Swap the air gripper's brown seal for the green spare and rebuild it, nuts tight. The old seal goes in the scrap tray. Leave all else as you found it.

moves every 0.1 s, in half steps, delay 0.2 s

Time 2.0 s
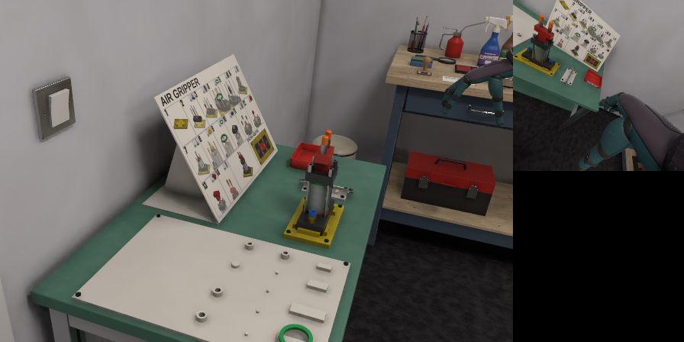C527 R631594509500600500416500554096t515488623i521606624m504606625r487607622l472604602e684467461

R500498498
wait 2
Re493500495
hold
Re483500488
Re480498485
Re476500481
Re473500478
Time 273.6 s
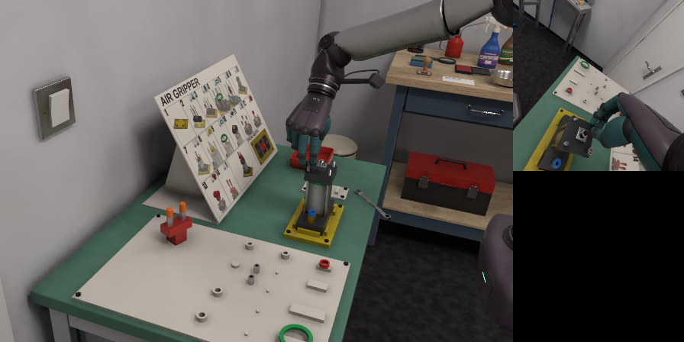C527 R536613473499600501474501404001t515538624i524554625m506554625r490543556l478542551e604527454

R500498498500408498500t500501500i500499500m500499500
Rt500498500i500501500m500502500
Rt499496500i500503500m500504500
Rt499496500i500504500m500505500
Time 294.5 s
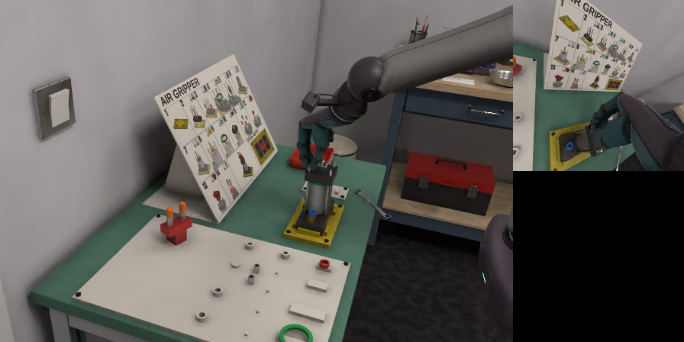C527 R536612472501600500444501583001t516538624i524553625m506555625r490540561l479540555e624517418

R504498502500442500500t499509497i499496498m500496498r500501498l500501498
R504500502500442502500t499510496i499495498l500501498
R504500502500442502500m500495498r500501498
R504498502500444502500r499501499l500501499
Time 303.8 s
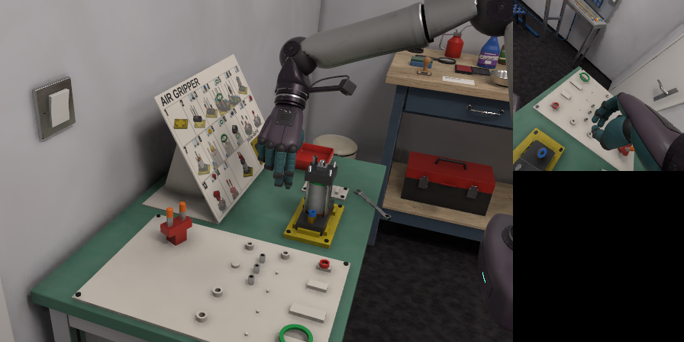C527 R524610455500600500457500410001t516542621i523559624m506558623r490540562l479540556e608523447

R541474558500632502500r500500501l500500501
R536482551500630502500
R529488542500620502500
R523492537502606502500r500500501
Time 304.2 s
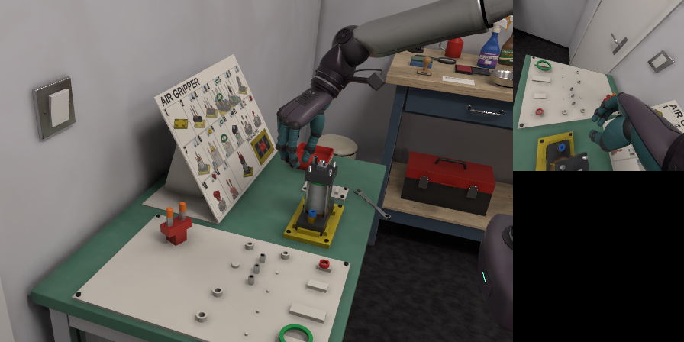C527 R531605465501600500408501462014t515532624i524562625m506561625r490540565l479539559e626516437

R520496533502596500500
R516498530502588500500
R515498528502582500500
R513498528502580500500
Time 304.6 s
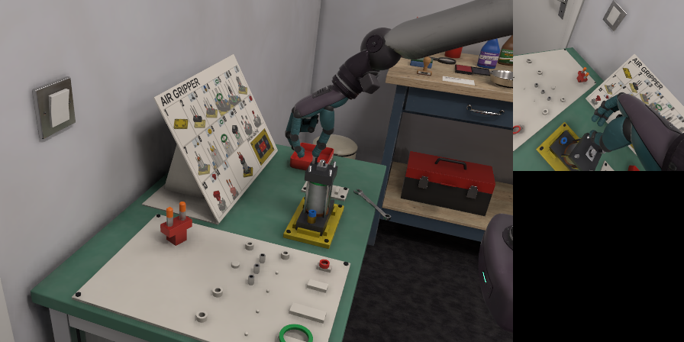C527 R535604471501600499402501521015t515532624i524562625m506561625r490540566l478539559e634515432

R513500528502582500500
R511502528502586500500
R511502528504590501500e468504484
R509502525504602501500
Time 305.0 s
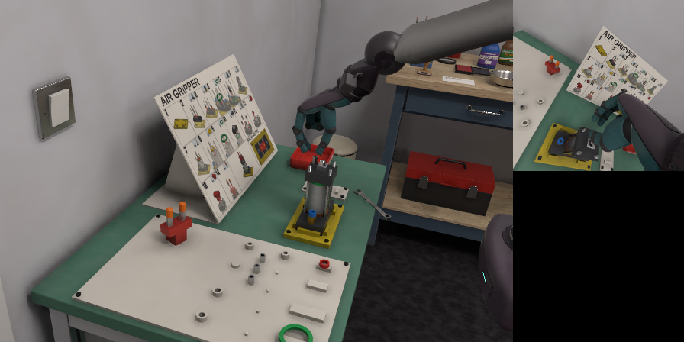C527 R537605475501600498421502561015t515532624i524562625m506561625r490540566l478539559e634515431

R509502523504616501500
R507502523504626499500
R507504523504632499500
R508504519502626498500
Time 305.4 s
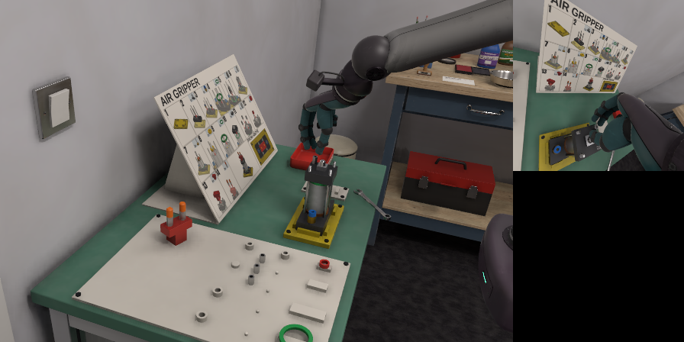C527 R539606479500600498466502594015t515532624i524562625m506561625r490540566l478539559e625516427

R508506515502616498500
R508506513500596498500
R507506509500572498500
R505502507500546498500
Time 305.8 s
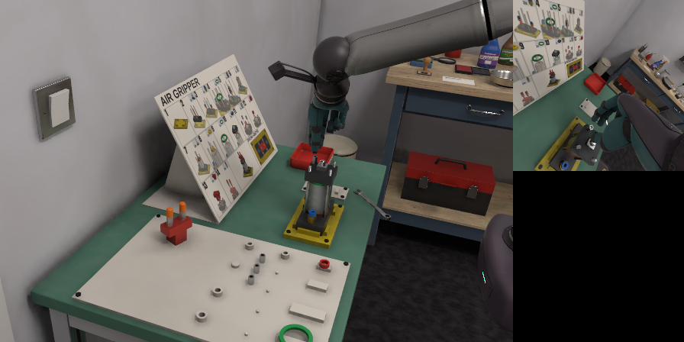C527 R539606482499600500532501595015t515532624i524562625m506561625r490540566l478539559e608522424

hold
R502500500
hold
hold
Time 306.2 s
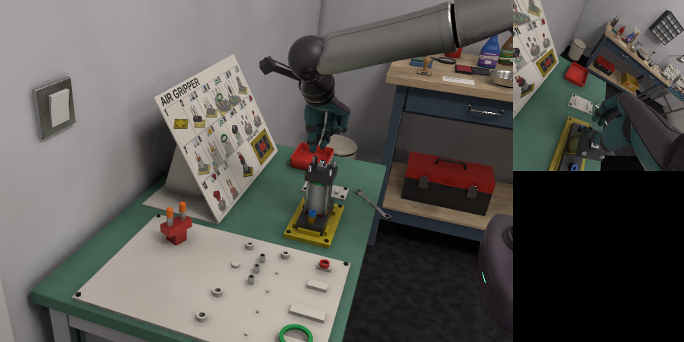C527 R540607483500600500555500583015t515532624i524562625m506561625r490540566l478539559e602524423

hold
hold
R502514500
R502528498500502500500
R502536498
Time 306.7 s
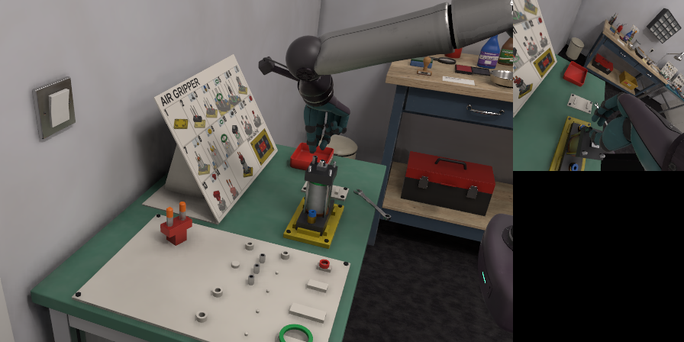C527 R540607483500600500556500583015t515532624i524562625m506561625r490540566l478539559e602525423

R502534498
hold
R504510501
hold
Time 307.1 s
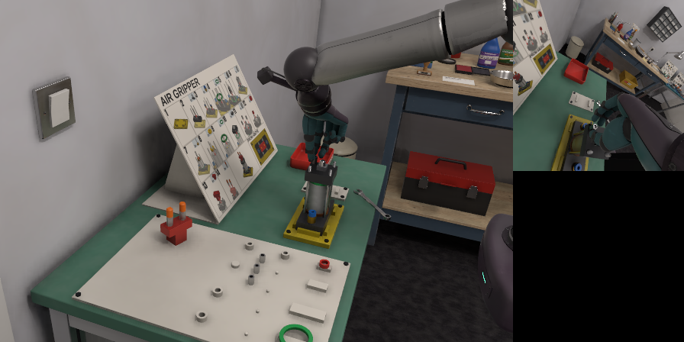C527 R540613482500600500557500582015t515532624i524562625m506561625r490540566l478539559e600526423

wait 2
Rt500505500i500495500m500495500
hold
Rt500505500i500495500m500494500
Rt500505500i500494500m500494500
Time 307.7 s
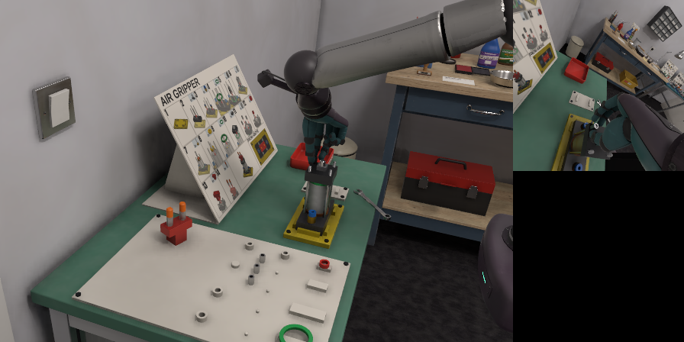C527 R540613482500600500557500582011t515534624i524560626m506559626r490540566l478539559e599526423

Rt500505500i500494500m500494500
Rt500501499m500497499
Rt500505498i499498499m500497498r500500499
Rt501510496i498497498m499496497r500500497l501500498
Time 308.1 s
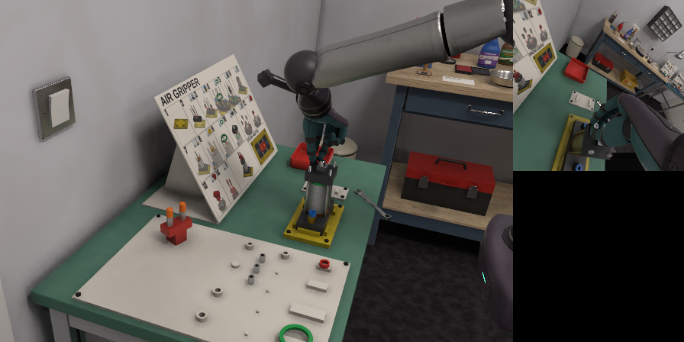C527 R540613482500600500557500582002t515537625i525554626m506554627r490540566l478539559e600526423

R502500500t501511496m499495497
Rt501508497m500496497r500500497l501500497
R504500501500476502500m500497498r500500497
R504500502500432502500t501507498r500500497l500500498
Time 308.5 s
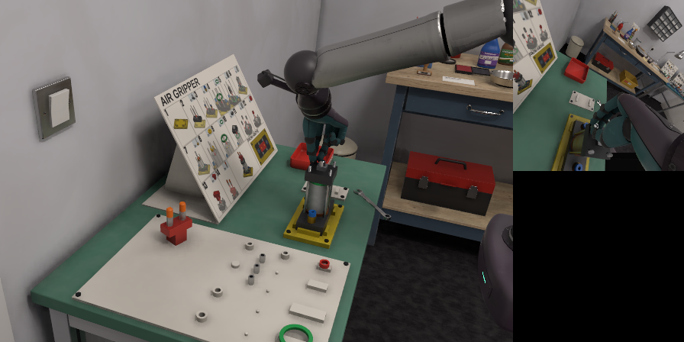C527 R540613482500600500557500582001t515538624i524554626m506554625r490540564l479539558e599526423

R504498501500394502500r500500497l500500498
R504498501500374500500
R502500500500374500500t500508497r500501497l501501498
R502500500502386500500t500510497i499496498m500497499l500501498
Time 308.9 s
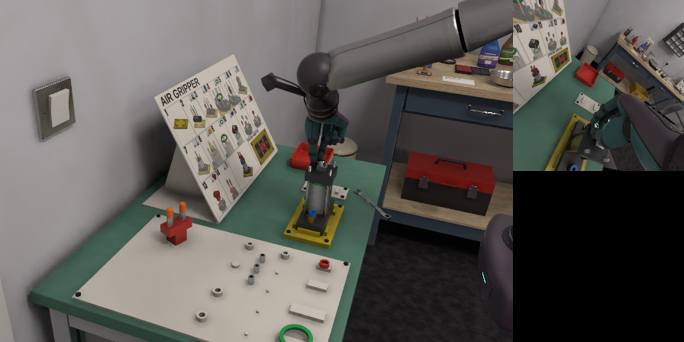C527 R540613482500600500523501597001t515538624i523554626m506553625r490540560l479539555e611520424

R502498500502402502500t500511497i499495498l500501498
R502498500502416502500t499509497i499496498r499501498l500501498
R502498500502426502500t499507498i500497499m500498499
R502500502502434502500l500501499
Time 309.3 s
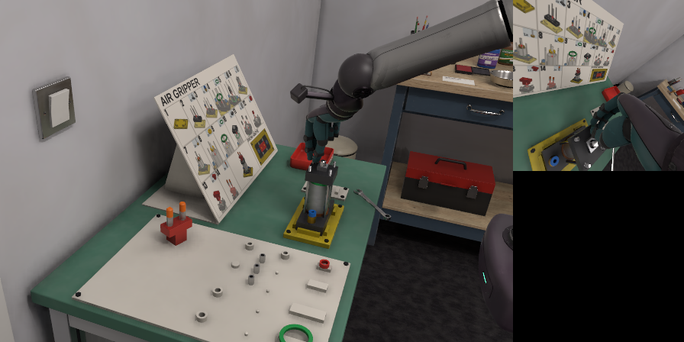C527 R540613482500600499463501593000t516538624i523554625m506553625r490541558l479541553e624516429

R502500502500440502500t498508498i499496499m500497499r500502499
R502500502500442500500t498507498
R502500502500444500500t497508497
R502500502500444500500t496508497i499494498m500497498
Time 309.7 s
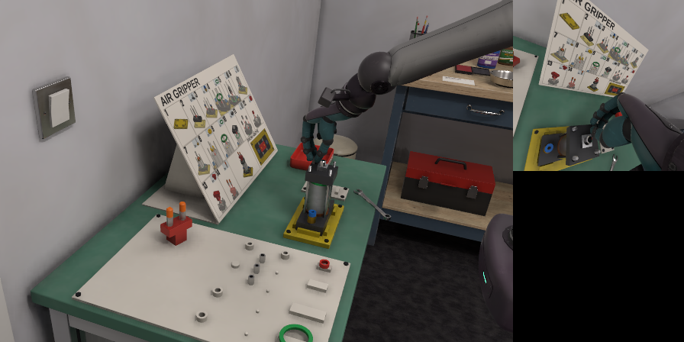C527 R540613482500600499432500573000t517539624i524555625m506553625r490542556l478542551e629516431

R500500502500444502500t494509496m500497498
R500500502502444502500t493508497i499493497
R500500502502442502500t492507497l500500499
R500500502502442502500t496508497i498495497m500497498
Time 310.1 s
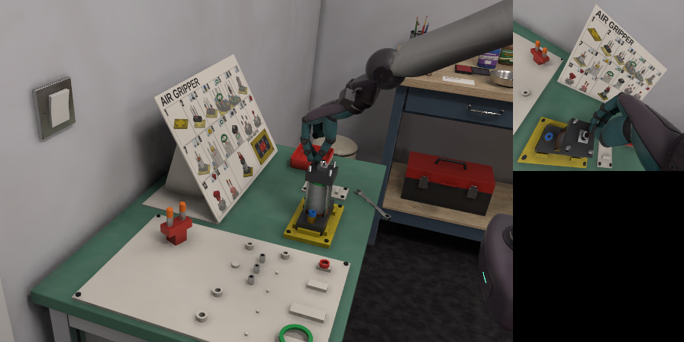C527 R540613482500600499413501550000t520541623i524555626m506552624r490543556l478542551e631515434

R498500502500442502500
R500500502500442502500
R500498502500440502500
R500498502500436502500
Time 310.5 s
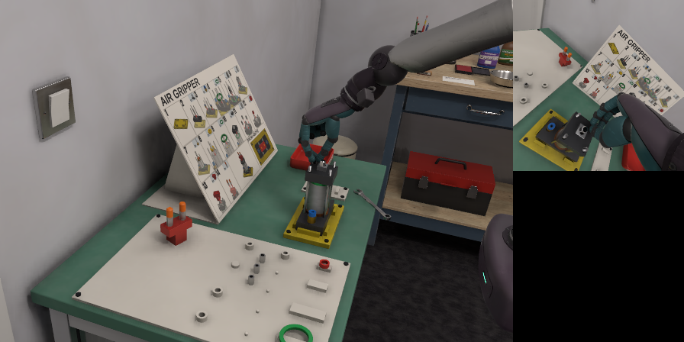C527 R540613483500600500402500521000t519540624i524554625m505552624r490543556l478542551e630516439

R498498502498426500500
R498500502498416500500
R500500502498422502500t498504498i499497499m500499499
R500500500498448502500t501500500i500501500m500499500
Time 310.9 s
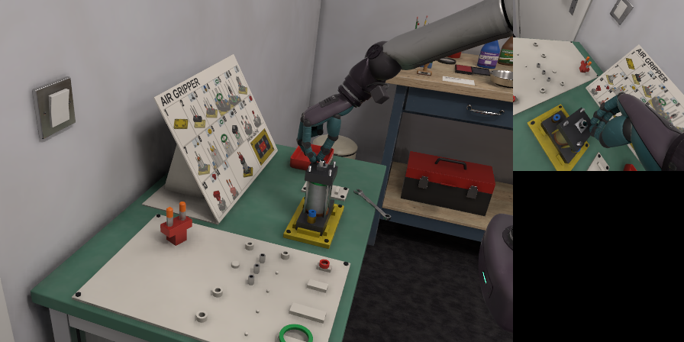C527 R540613483500600500401500485000t519540624i524555625m505552624r490543556l478542551e626517445

Rt500498500i500502500m500502500
Rt499496500i500504500m500504500
Rm500505500
hold
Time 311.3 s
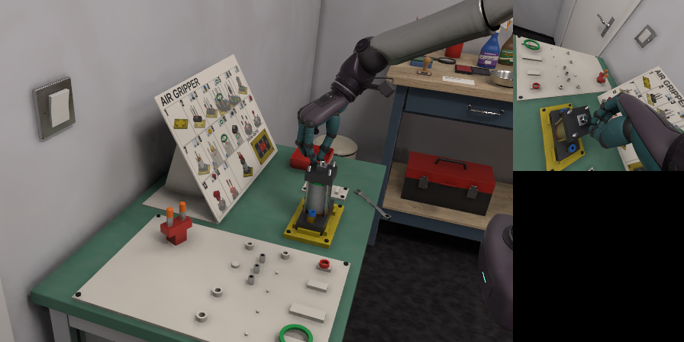C527 R540613483499600500409499458002t521537624i524557625m505552624r490543556l478542551e623519450

Rt499499500
hold
hold
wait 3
R502498498
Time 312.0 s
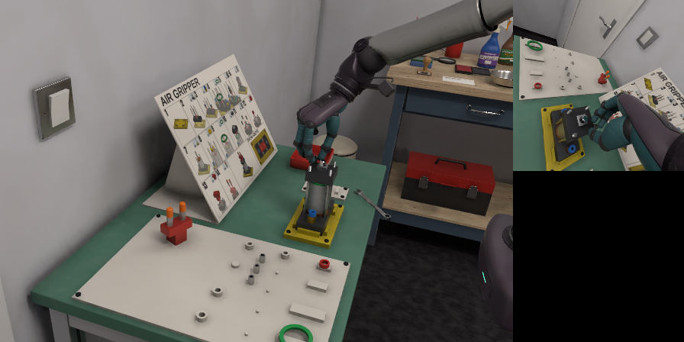C527 R540613483500600499409499458009t519534624i524559625m505557624r490543556l478542551e623519450

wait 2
R502486498500516500500
R504476499502536498500
R504472497502566498500
R504474497502590500500t499500500m500503500r500499502l500499501
R502480498500598500500t498499500i500501500r500497503l500499503
R502486498500592502500t497498500m501504501r500498506l501498506
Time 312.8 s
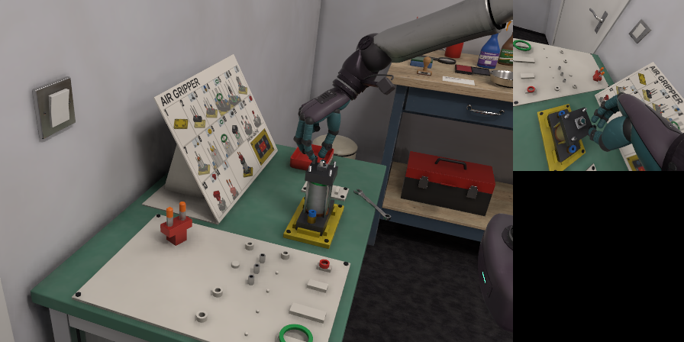C527 R540610482501600500402501479009t519534624i524559625m505557624r490543556l478542551e628517443

R500492500502584502500r500500505l501499504e522494452
R500494500502578502500t498499501i500501501r500500504e514496457
R498496498502574502500l500500502
R500496498502574502500r500500502e498500467
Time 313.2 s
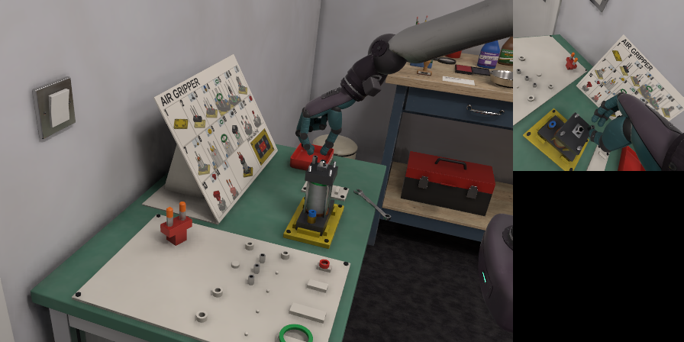C527 R540609482501600500404501529013t516533624i524560625m506561625r490541562l478540556e633515434

R500498500502574502500r500500502
R500498500500578502500r500500502l500500502
R500496502502586502500
R499496504502594500500r500499501
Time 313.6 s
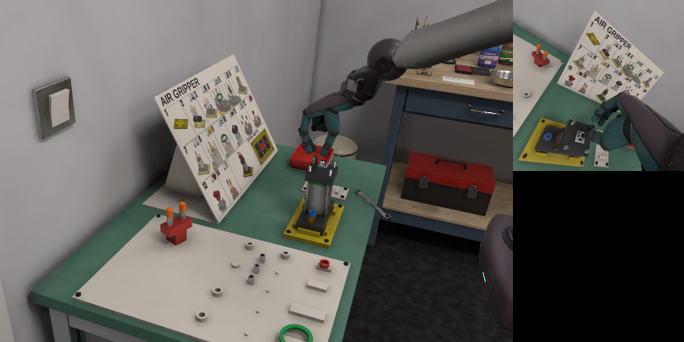C527 R540609482501600499423501564014t515533625i524561626m506561625r490541564l478540557e632515430

R499496504504610501500l501500501e429514459
R500496502502626500500
R500498502502638500500l501499501
R500498500502646500500
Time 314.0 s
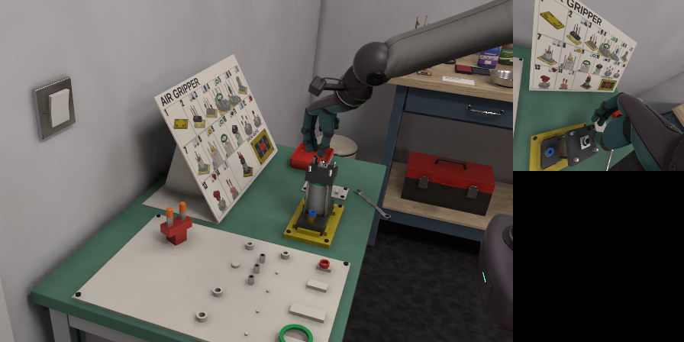C527 R540609482500600499466501594014t515533625i524561626m506561625r490540566l478540559e623517425

R500506498502650498500
R501514496500652498500
R501522496500640498500
R500528498498620498500
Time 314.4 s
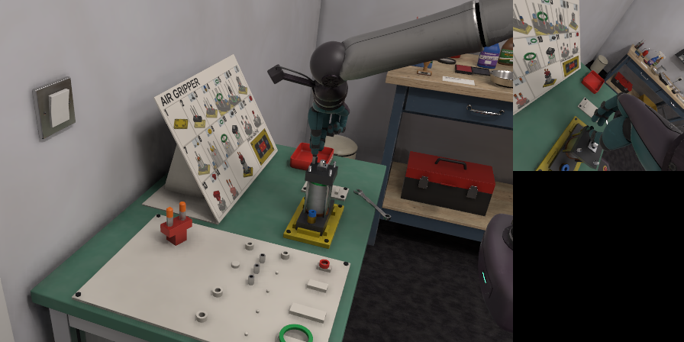C527 R540608483499600500543500590014t515533625i524561626m506561625r490540566l479539560e601526418

R502524498498586500500
R502518498496550499500t500504499i500496499m500498500
Rt500506499i500493499m500496500
Rt500506500i500494500m500495500
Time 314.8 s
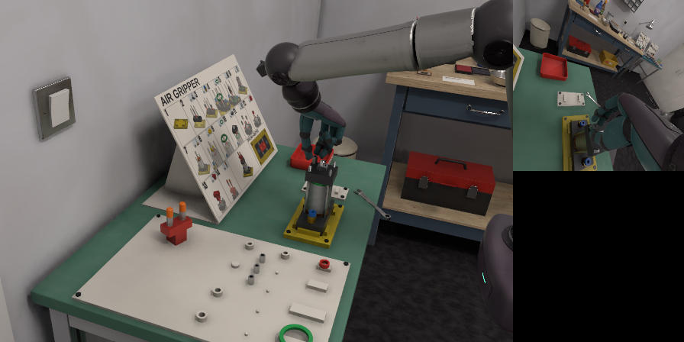C527 R539612482500600501587499549014t515533625i524561626m506561625r490540566l479539560e587535419

Ri500501500m500495500
R502500500t500498500m500495500
Rt500502499i499497499m500499500
Rt500506498i499493499m500499499l500500499
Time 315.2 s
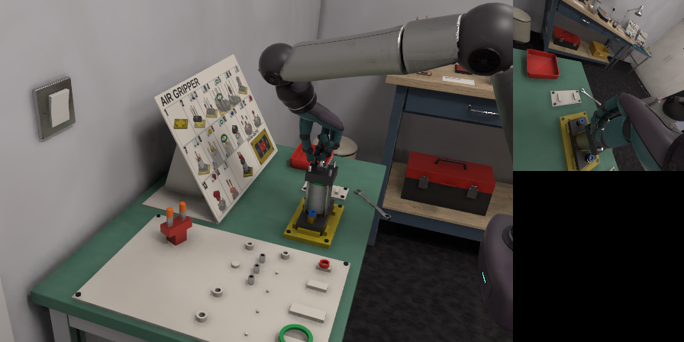C527 R539613482500600500590500543005t515537625i524558626m506556625r490540566l479539560e586536420

Rr500500497l500500497
R502500502500498500500t500506498m500498498
R502500502500466500500t501507498i499494498r500500497
R504500501500420500500t501508498m500497499r500500497l501501497
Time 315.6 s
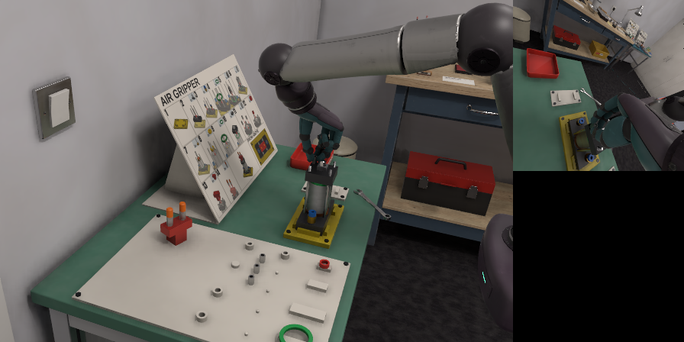C527 R539613482500600500590500543003t515538624i524557626m506555625r490540564l479539558e586536420

R504498501500382500500
R504498501500360500500t502507498r500500497
R504498501500354500500t503509497r500500497l500500498
R502498500502354500500t503510497i498494498l500500498
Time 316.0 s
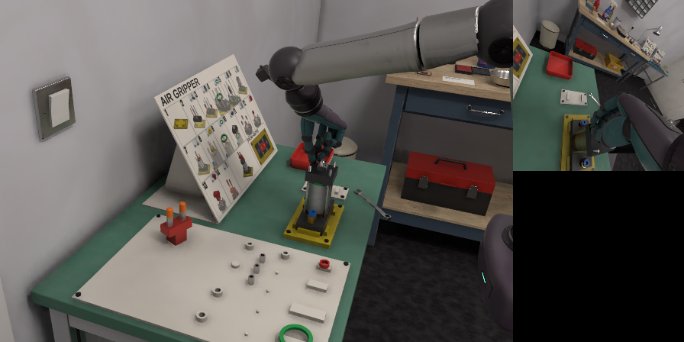C527 R540613482500600500564500577002t514538624i524556626m507555625r490540561l479540555e598528417

R502498498502364500500t503512496r500501498l500500498
R502498498502378502500r500501498l500501498
R502498498502396502500
R502498500500410502500m499497498r499501499
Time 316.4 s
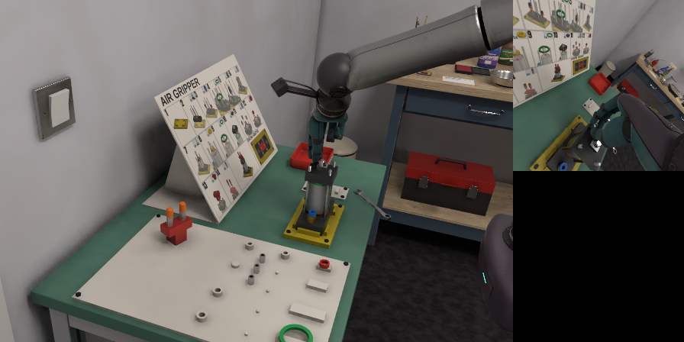C527 R540613482501600500492500600002t515538624i524555626m507554625r491540558l479540553e617518423

R500498500500424502500
R500498500500432502500r499502499l500501499
R500498500502438502500
R502498500502442500500
